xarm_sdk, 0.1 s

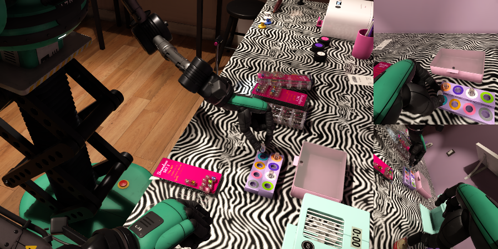R 558 -320 114, 48 32 -82, 24 85 47, 40, tips 15 9 125, 15 84 126, 6 43 74, -10 40 66, -22 40 60. L 604 1 58, 41 -28 -87, -77 -61 -16, 0, tips 15 -36 124, 16 -58 125, 7 -44 67, -10 -42 59, -21 -40 54. Camera 658 -595 614, -28 70 -66, 93 37 0
right.set_servo_cartesian([557.8, -319.5, 114.5, 150.2, 19.4, 153.4])
right.set_gripper_position(350)
right.move_thumb(15.1, 9.2, 124.5)
right.move_index(15.1, 84.0, 125.6)
right.move_middle(6.3, 43.4, 74.2)
right.move_ring(-10.3, 40.1, 66.3)
right.move_little(-21.6, 39.6, 59.7)
left.set_servo_cartesian([604.5, 1.4, 58.3, -169.3, -27.6, -56.6])
left.set_gripper_position(0)
left.move_thumb(15.1, -36.1, 124.1)
left.move_index(15.8, -58.1, 124.9)
left.move_middle(6.7, -43.7, 67.4)
left.move_ring(-9.7, -41.5, 59.4)
left.move_little(-21.5, -40.1, 53.8)

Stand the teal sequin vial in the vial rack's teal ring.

right.set_servo_cartesian([557.9, -319.2, 114.6, 150.2, 19.4, 153.5])
right.set_gripper_position(348)
right.move_thumb(15.2, 8.4, 124.1)
right.move_index(15.0, 84.5, 125.6)
right.move_middle(6.3, 43.4, 74.3)
right.move_ring(-9.8, 40.1, 66.2)
right.move_little(-21.4, 39.3, 59.1)
left.set_servo_cartesian([606.7, 3.5, 55.1, -175.9, -31.1, -46.9])
left.move_thumb(15.2, -39.5, 123.1)
left.move_index(15.9, -54.7, 123.8)
left.move_middle(6.6, -43.8, 67.6)
left.move_ring(-9.9, -41.1, 58.8)
left.move_little(-21.2, -40.0, 53.9)
